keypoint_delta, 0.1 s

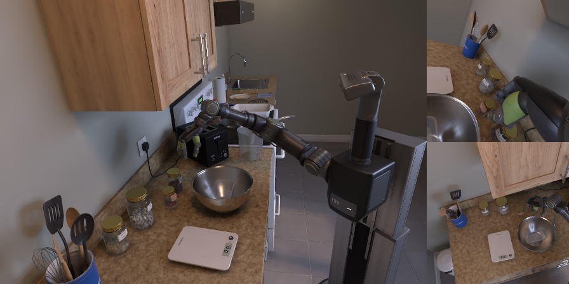R -138 514 1025, -1 99 -16, -94 -6 -33, 27, tips 16 28 114, 24 70 114, 6 72 114, -11 73 111, -27 72 99. Camera 756, -3 41 91, 100 7 0

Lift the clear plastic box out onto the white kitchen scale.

R501510522521487456511490459t500500499i500501500m500500500l500501500
